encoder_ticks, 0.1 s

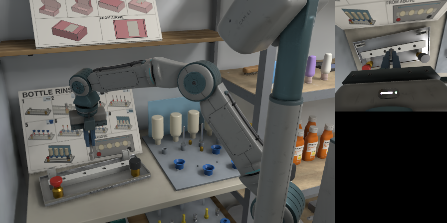R joints -35 33 16 71 -17 71 53, 512 409 139, 17 0 -98, 0 -100 0, 7. Torso joints 328. Base. Camera -457 497 633, 87 -33 -38, -35 -94 0
1647,2419,2226,2858,1856,2859,2650,7,328,0,0,2048

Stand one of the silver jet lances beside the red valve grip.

1590,2475,2223,2774,1843,2891,2689,0,328,0,0,2048
